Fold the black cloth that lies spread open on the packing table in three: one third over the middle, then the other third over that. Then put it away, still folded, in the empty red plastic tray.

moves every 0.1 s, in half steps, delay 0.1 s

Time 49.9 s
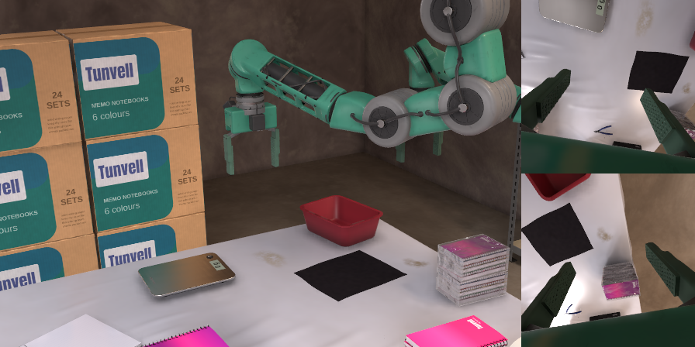C518 R598625655500600500591500541104e673587603 L492616619500600500591500541104e563574560

hold
B500499502
B501496507
B503492514
B505487521
B507483528
B508479535
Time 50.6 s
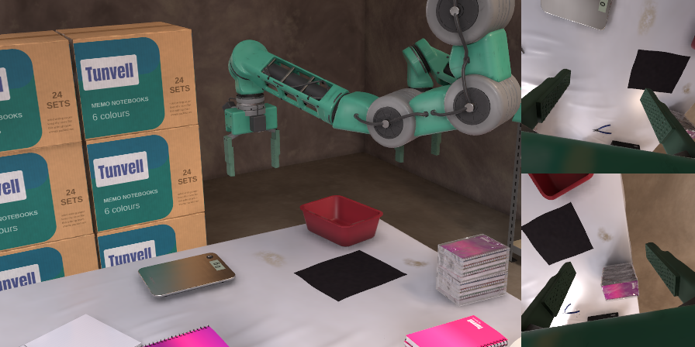C518 R597625656500600500590500544104e673587606 L492616616500600500590500544104e565574559

B510475542
B511472547
B513468554
B515466558
B516463564
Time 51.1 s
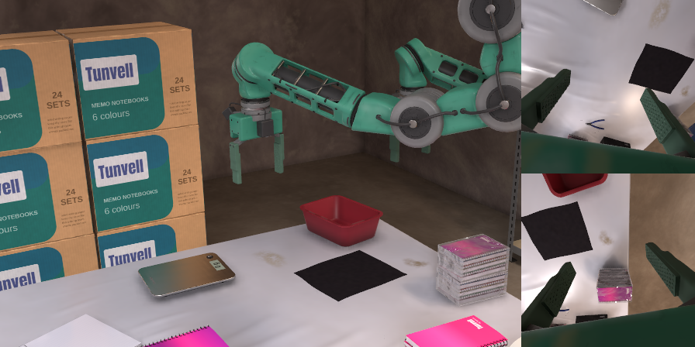C518 R592625659500600500580500560104e676587626 L496616601500600500580500560104e579574558

B517460569
B518457573
B520455577
B521453579
B522451583
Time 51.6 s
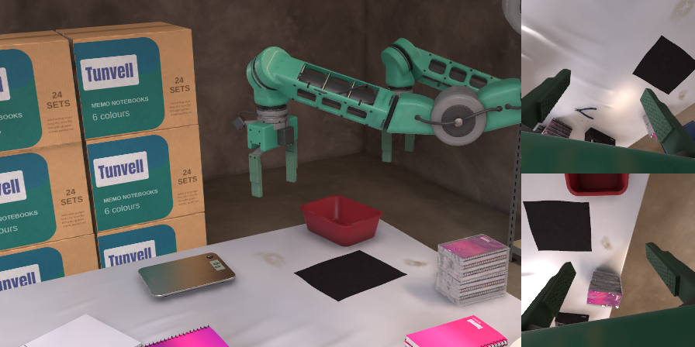C518 R584625662500600500562500578104e673587653 L506616581500600500562500578104e598574561

B522451585
B522450587
B523449589
B523449588
B523449588
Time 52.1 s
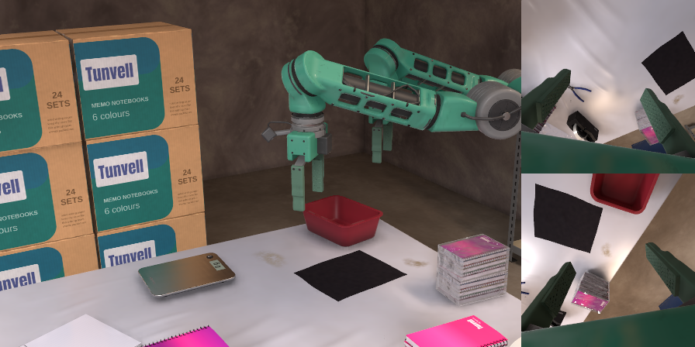C518 R575625662500600500538500593104e665587676 L523616563500600500538500593104e615574569

B523449587
B522451585
B521452583
B521452582
B520454578
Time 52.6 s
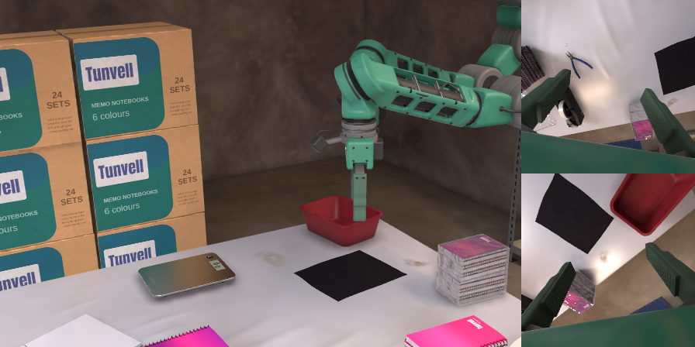C518 R565625660500600500507500600104e646587701 L546616549500600500507500600104e632574583

B519456575
B518459570
B517462566
B515465561
B513468556
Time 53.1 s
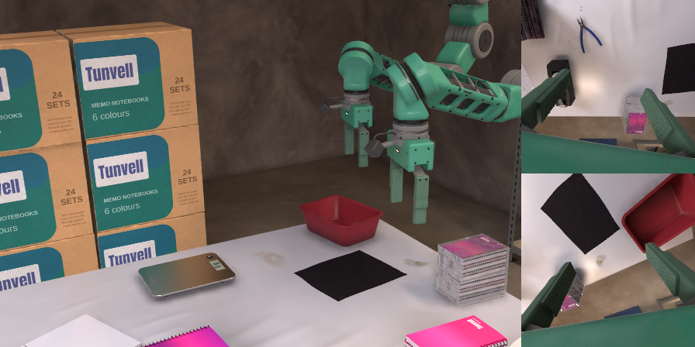C518 R556625655500600500478500598104e621587718 L570616544500600500478500598104e643574602

B511471549
B510474544
B509478537
B507482530
B505486523
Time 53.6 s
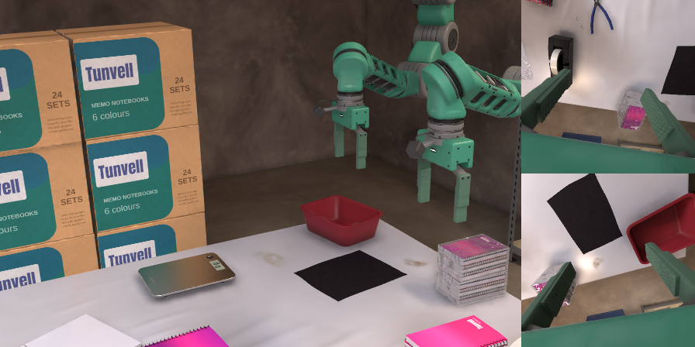C518 R553625652500600500464500593104e609587723 L583616544500600500464500593104e646574611

B504490516
B502495509
hold
hold
hold
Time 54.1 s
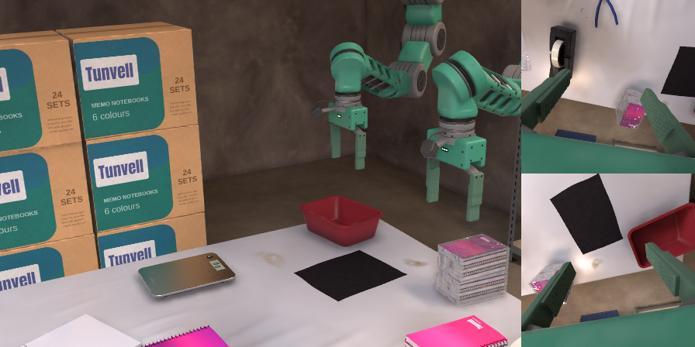C518 R552625650500600500459500591104e604587725 L587616544500600500459500591104e647574615

hold
hold
hold
R487502493502476500488 L480506524500520500488
R474506488502452499476 L459512550500540500476
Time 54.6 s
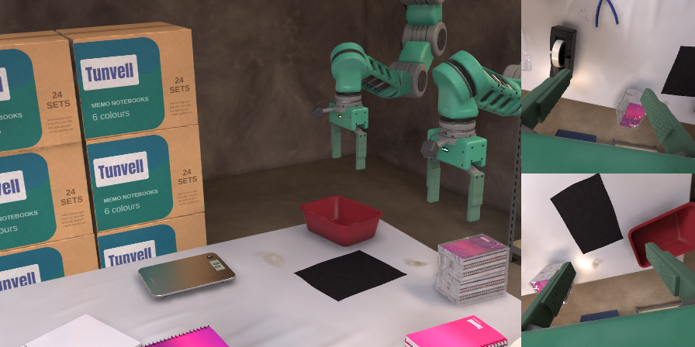C518 R552625650500600500458500591104e604587725 L587616544500600500460500592104e647573615

R463508483504442499500 L445518569500548500500
R461508483504442499464 L441520576500550500464
R460508478504440499500 L438522582500550500500
R456508479502442499463 L435522583500548500461
R454510479502442499500 L435522583500548500500
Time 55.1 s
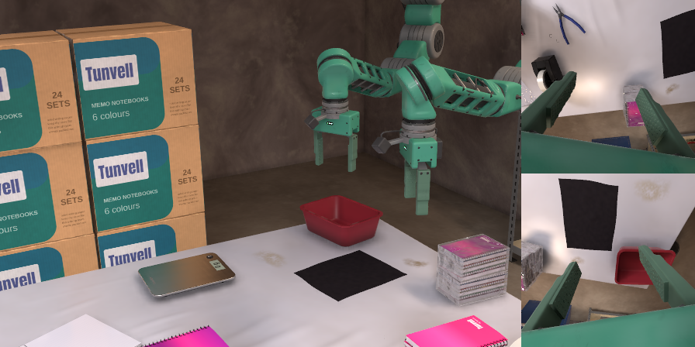C518 R542627645500600504418498557080e598583718 L572621563500600500503500600083e645575621

R456510479502442500469 L433520585502548500466
R458508478502442500500 L435522583502548500500e480498516
R458508478504442501479 L437522582502550500476e478496515
R459508480504442499500 L439520576500550502500e476496513
R461510481502442499500 L444520571500548500500e474498512
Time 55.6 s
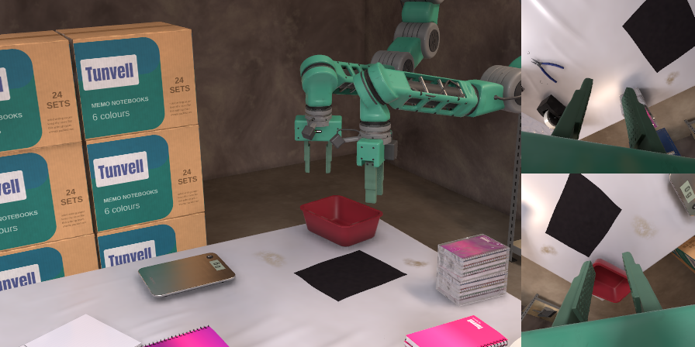C518 R531629640498600507400498507037e590576710 L555627585501600500546500589038e640576625

R465506483502442499500 L447516568502548500500e474496512
R467504484502442500500 L453516561502548500500e475496511
R473506485502440500500 L459512552500550502500e477494509
R478506489502444499500e493494494 L467510544500546502500e482492508
R487502493502466500500e494490492 L480506524500528500500e493496504
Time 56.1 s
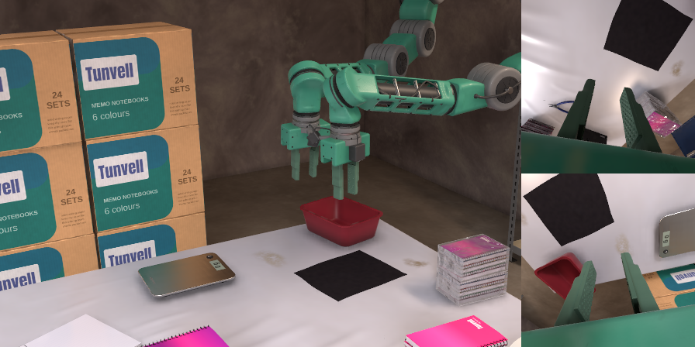C518 R522631635495600508413500451036e584570703 L542631602500600500582500557036e633574629

Re497496495 L492502508
hold
hold
R500500502500500500500
hold
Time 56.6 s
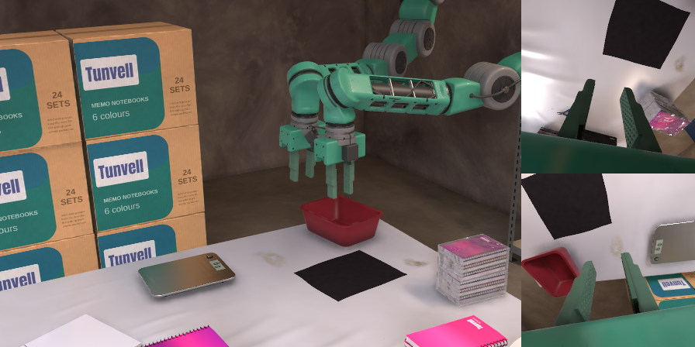C518 R521631635494599509416500446036e584570703 L541631603501600500584500554036e632574629

R500502500 L500504500
R500510500e499508498 L502510500e502508499
R500522500e499520498 L502522500e502520500
R502534500e500530498 L500532500e502530499
R502542500e500534500 L500542500e502534500
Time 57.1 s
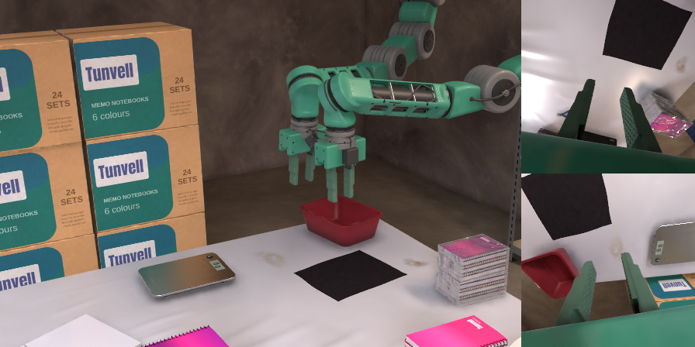C518 R521636635494599509415500447036e584573703 L541636603501600500584500554036e632578629

R500538500e500532500 L500538500e500534498
R500534500e500532500 L500536500e502532500
R500528500e499532498 L498528500e500530498
R500532500e500532500 L500530500e502530500
R500530500e500530500 L500528500e502530500
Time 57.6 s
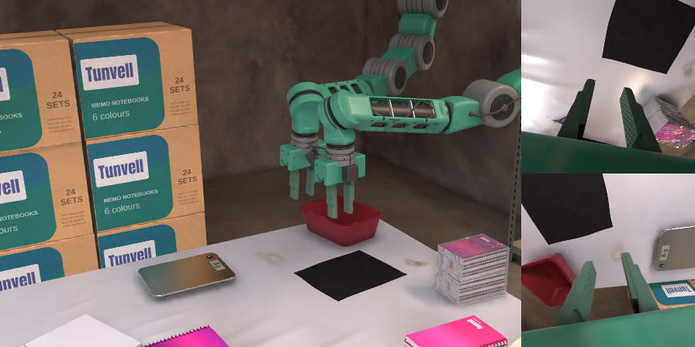C518 R521644635494599509415500447036e584580703 L541644603500600500584500554036e632584629

R500532500e500530500 L500532500e502532500
R500530500e500530500 L500530500e500532498
R500530500e500530500 L500532500e500532498
R500530500e500530500 L500530500e502530500
R500530500e500530500 L500530500e500530498
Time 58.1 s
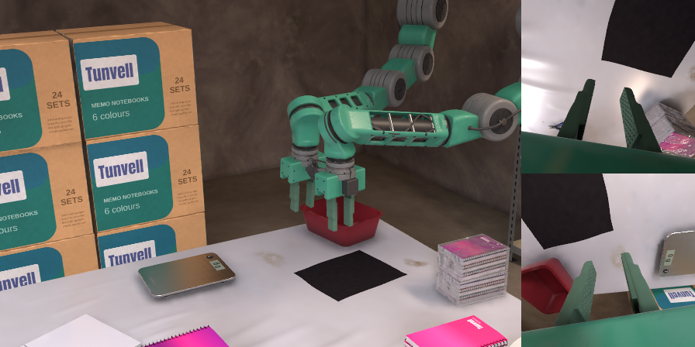C518 R521652635494599509416500447036e584588703 L541652603501600500584500554036e632593629

R500530500e500530500 L500530500e500530498
R500530500e500530500 L500530500e500530498
R500530500e500530500 L500528500e500530498
R500530500e499532498 L500530500e502530499
R500528500e500532500 L500530500e502530500
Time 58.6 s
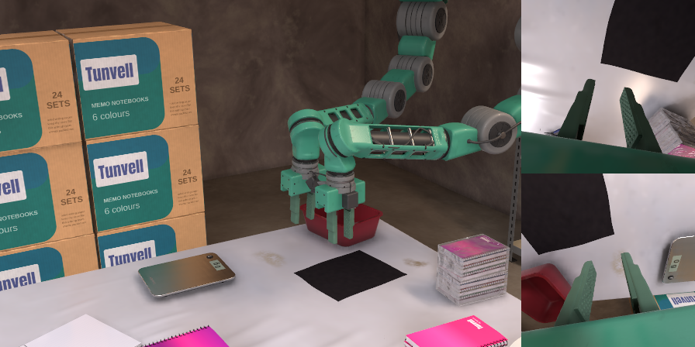C518 R521660635494599509415500447036e584596703 L541660603500600500584500554036e632600629

R500530500e500530500 L500530500e500530498
R500530500e500528500 L500528500e500530498
R500528500e499530498 L500528500e500528498
R500528500e500530500 L500530500e500530498
R500532500e500530500 L500532500e500532498
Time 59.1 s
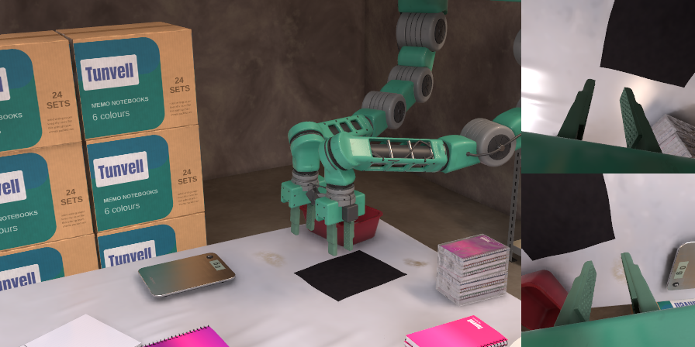C518 R521667635494599509415500447036e584604703 L541668603500600500584500554036e632608629

R502534500e500530500 L500532502e500532498
R500530500e500530500 L500528500e500530498
R500530500e499532498 L500530500e502530499
R500528500e499532498 L500528500e500530498
R500530500e499532498 L500532500e500532498
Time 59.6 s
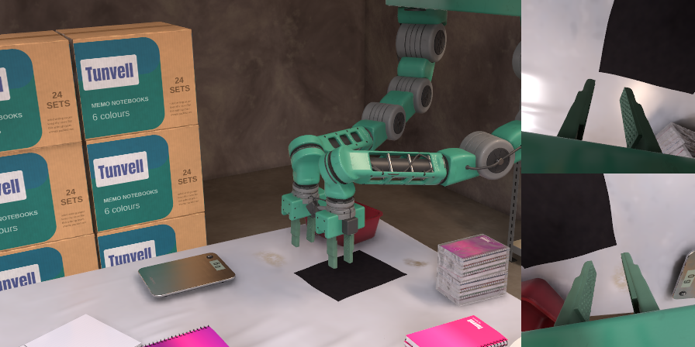C518 R521676635494599509415500447036e584612703 L541676603500600500584500554036e632616629

R500530500e499532498 L500530500e500530498
R500526500e500530498 L500524500e500528498
Re499522498 L500512500e500522498
R500504500 Le502510500
hold
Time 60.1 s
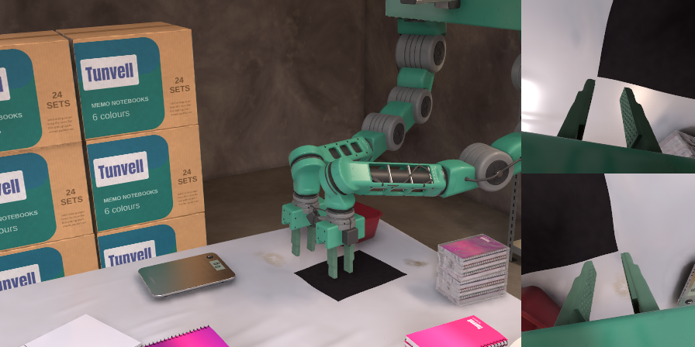C518 R521681635494599509416500446036e584619703 L541681603500600500584500554036e632624629

hold
hold
R500506500 L500508500502502500500
R500540502504502501500 L500542500
R501572504507502504500 L500574500501502502500
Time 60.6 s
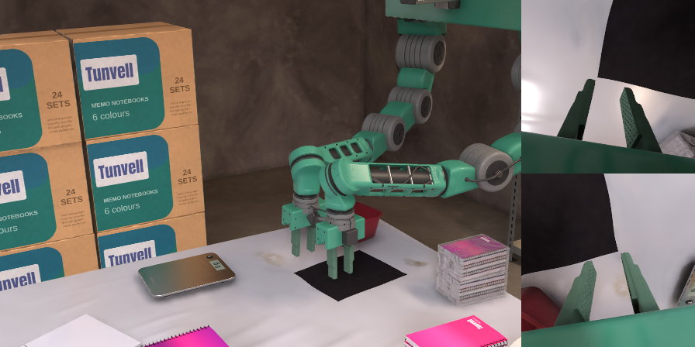C518 R521682635494599509415500447036e584620703 L541683603500600501585500553036e632624629

R503570505 L502570500
R501544502501500502497 L502544500500502502497
R496524499 L498524500
R498514500500500500489 L498514500500500500489
R500506500 L500506498
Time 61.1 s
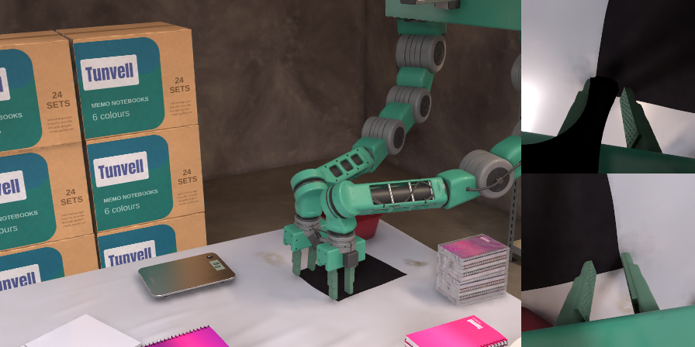C518 R521695636493599512415500447036e584622701 L541696603499600501585500552036e632628629

R500506502500500500480 L500504500500500500481
L500504500
R500504500500500500484 L500504500500500500484
R500504500 L500504500
R500504500500500500489 L500504500500500500488
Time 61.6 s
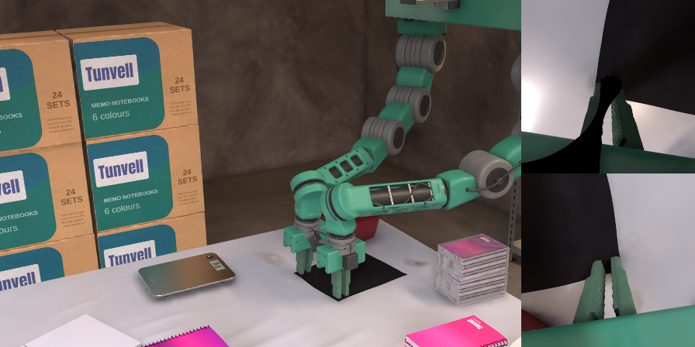C518 R521697636493599512415500447007e584622702 L541697603499600501585500552009e632628629

R500504500 L500504500
L500504500
R500502500
hold
hold
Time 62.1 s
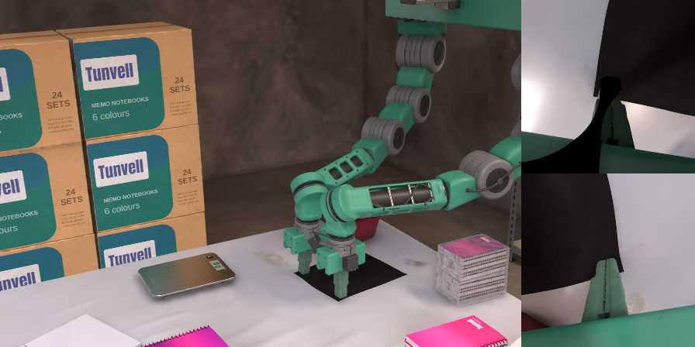C518 R521697636493599512415500447000e584622701 L541698603499600501585500552000e632629629

R498492500500500500515 L498494501500500500515
R498486500500500500530 L497486503500500500530
R499484498 L497484503
R500488500500500500536 L500488502500500500536
hold
R502500500
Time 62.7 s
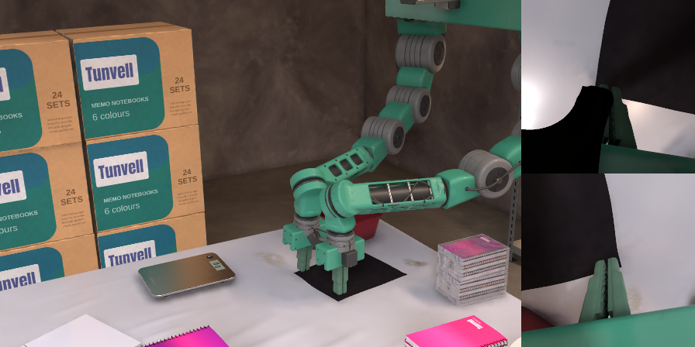C518 R521694636493599512415500447007e584621702 L541695603499600501585500552007e632628629

hold
hold
hold
R500502500 L500502500
R500506500 L500506500
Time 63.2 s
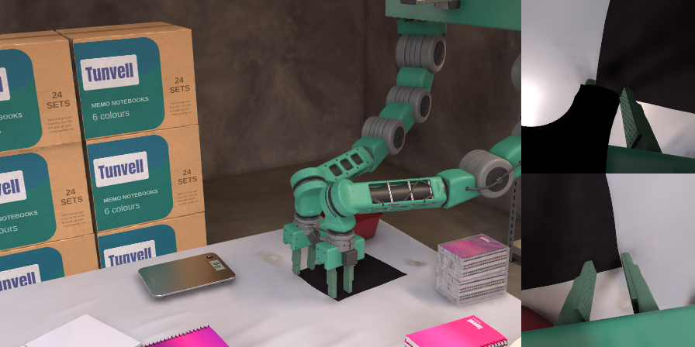C518 R521694636493599512415500447036e584622702 L541695603499600501585500552036e632628629

R500512500 L500512500
R500514500 L500514500
R500512500 L500512500
R498506500 L500508500
hold
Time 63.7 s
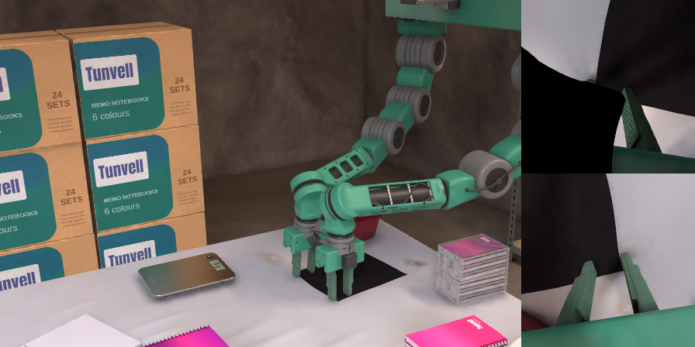C518 R521697635493599512415500447036e583622701 L541697603499600501585500552036e632628629

R501506502
hold
R501506502500500500497 L504508501500500500497
hold
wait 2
L502506500
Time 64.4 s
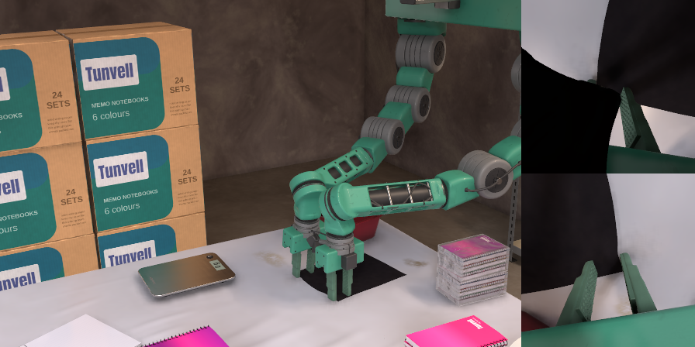C518 R521697635493599512415501447033e583622701 L541697603499600501585500552032e632628629

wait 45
R501506502500500500492 L502506500500500500493
L502508500
R501508502500500500490 L502510500500500500490
R501510502
R500510502500500502490 L503512503500500500490
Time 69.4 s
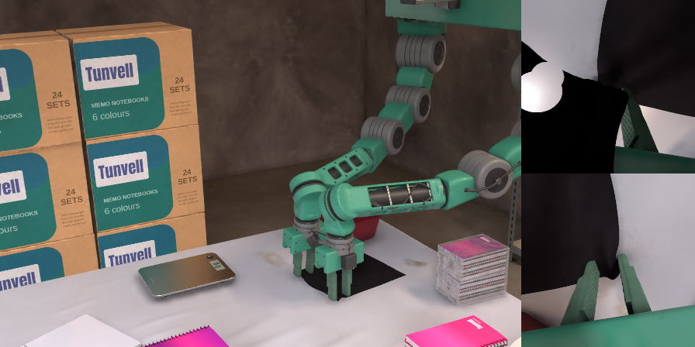C518 R521697635493599512415501447024e583622701 L540697603499600501585500552028e632628629

R500508502500500502490 L503512503500500500490
R501508502500500500491 L504512501500500500490
R501508502500500500494 L504512501500500500492
R501508502 L504510501500500500495
R501506502500500500495
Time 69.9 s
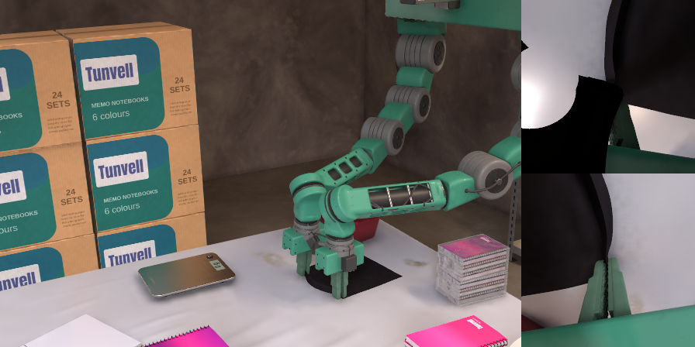C518 R520698635493599512415500447004e583622701 L540698603499600501585500552005e632629629

hold
hold
R500490502496500507500 L502490500496500507500
R496472501492500515500 L499474498490500514500
R501462502489500520500 L500464500488500518500
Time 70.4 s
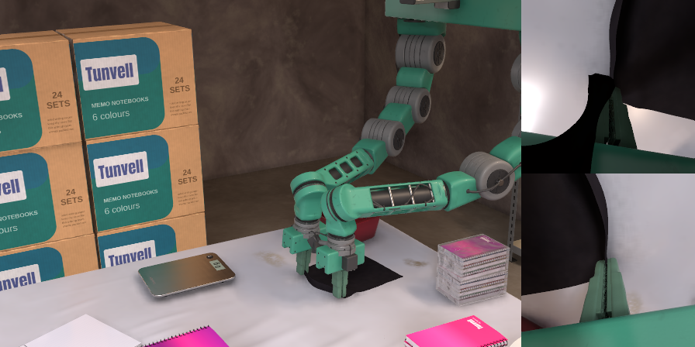C518 R520696635488599509415494448002e586625704 L540696603494600498585506552003e635630630

R501462502487500522500 L502464500487500520500
R505466503486500523500 L507466504486500523500
R513472507486500523500 L515472508486500523500
R522482511487500522500 L520480511487500522500
R525490516490500518500 L523488516488500518500
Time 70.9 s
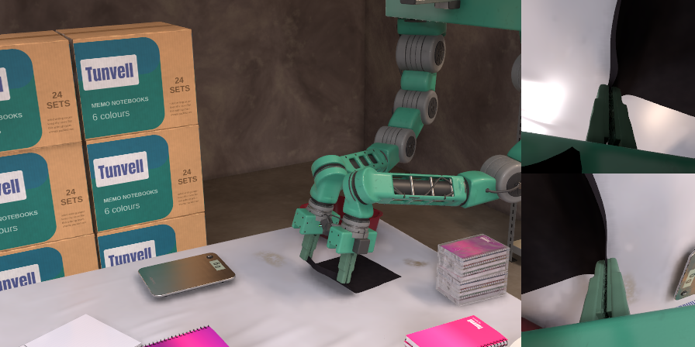C518 R523687637469595497418471450002e597634716 L543688604475596486581529550003e651634635

R525500516493500511500 L527502517493500511500
R527510517 L527510517
R525518516 L525518514
R523524516 L523522516
R523528516 L523526516
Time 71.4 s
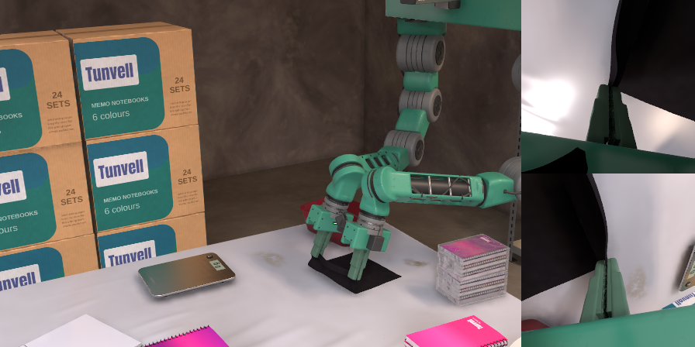C518 R529690641464593494420466451002e604639724 L550690609470594483580534549003e661637638

R523526514 L523528514
R523526514 L523528514
R523526514502500499510 L522524513500500498509
R520518513507500489500 L522518513507500487500
R518506510513500478522 L518508510513500478521
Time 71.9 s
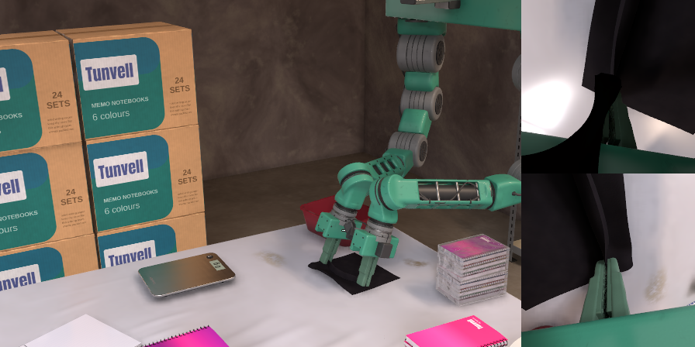C518 R535696645465594495420468450002e607641728 L555696612472595484581533549003e666638639

R513496507516500475500 L513496507516500475500
R515494508516500475523 L514494510516500475523
R520496513517500473500 L520494513517500473500
R522494513517500471511 L522494513517500471512
R518490510514500475500 L518490510514500475500
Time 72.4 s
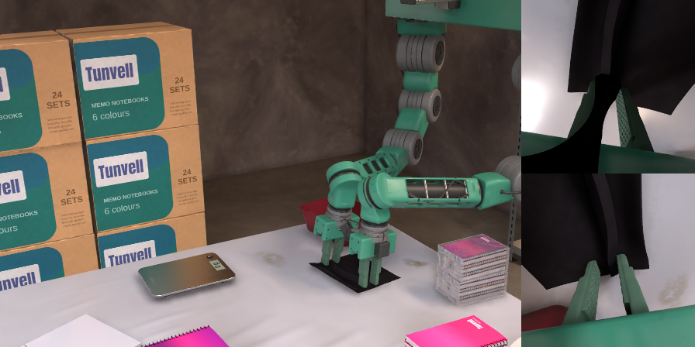C518 R540696648487599509415494447027e602636721 L560696615494600498585507552028e657635637

R520488511510500482500 L520490511510500482500
R527494517507500489500 L525492516507500489500
R531496518503500497503 L530498519503500497503
R527498517499500506500 L527496517497500505500
R527490517493500511504 L529492517493500511503
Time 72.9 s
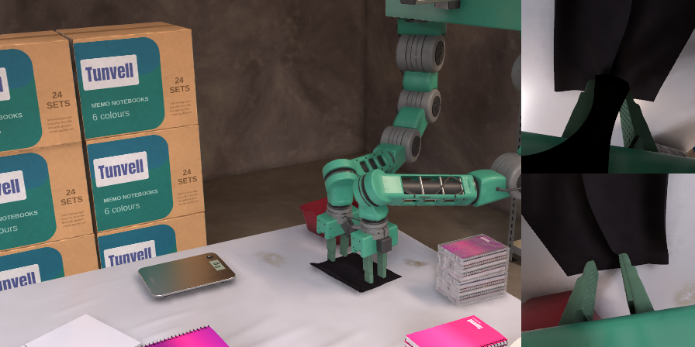C518 R546693651496599515415505447031e601635720 L566694619503600503585496552031e657633637

R541470528486500505500 L542468524494500509500
R553450535484500496500 L556448534
R550452532484500490500 L550450530
R538470521486500489500 L536470521
R518486510 L519484508
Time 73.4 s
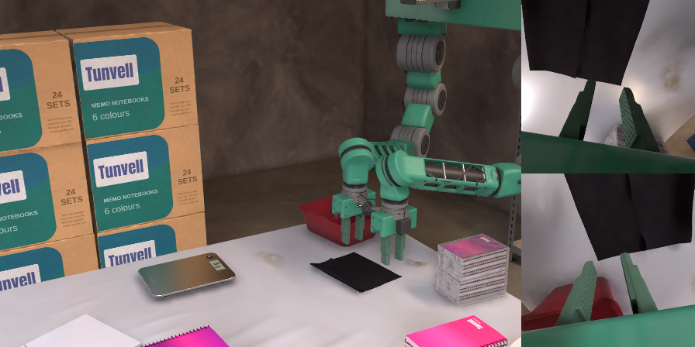C518 R557685658498600503415500447035e610637732 L577685625499600501585501553034e670632639

R505496503497500497500
hold
hold
R498538501504498501500 L499538504
R493572503507498504500 L497572505498498500500
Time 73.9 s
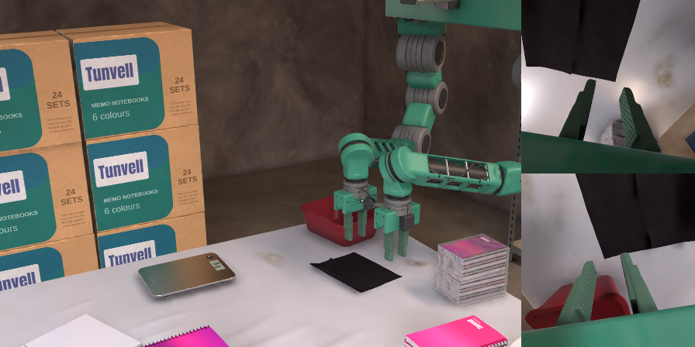C518 R558686659500600501415500447035e611638735 L578686626499600501585500553034e672632640

R495570503505498503500 L499572504
R498542500 L498544501500498500500
R498522500 L498524500
R500514500500500500491 L500514500500500500491
R500508500 L502508500
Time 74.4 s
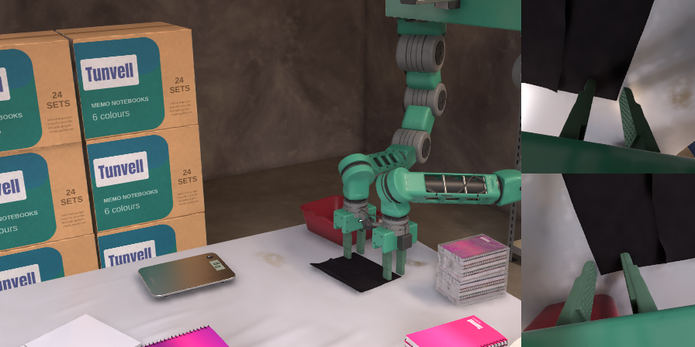C518 R557697659498600503416500446034e611640735 L578697627500600500584500554033e672635639

R501508502500500500483 L502510500500500500490
R501510502
R501512502502500499490 L504512501
R503512503502500499490 L506512501502500499490
R505510505500500498490 L508512502502500499490
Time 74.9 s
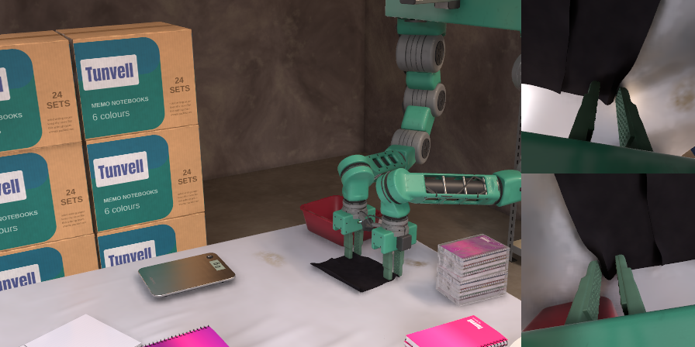C518 R556698659498600503416500446017e611641735 L577698626499600500584501554020e672636639

R507510506500500498492 L508512502500500498490
R505510505502500499492 L507512504500500498492
R505510505502500499493 L507510504500500498495
hold
R505506505500500500495
